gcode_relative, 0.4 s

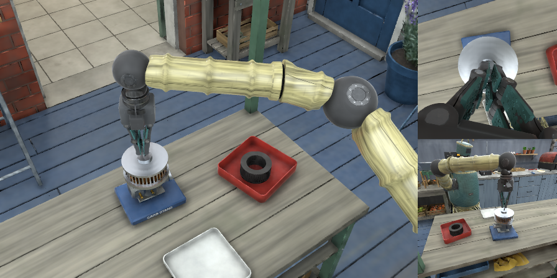R 915 -49 1007, 0 1 -100, -71 -71 -1, 6. Base. Camera 277 428 1808, 46 -53 -71, -75 -66 0

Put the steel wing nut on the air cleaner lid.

G91 G1 X1.0 Y0.6 Z-3.7 A0.0 B0.0 C0.0 S0.0
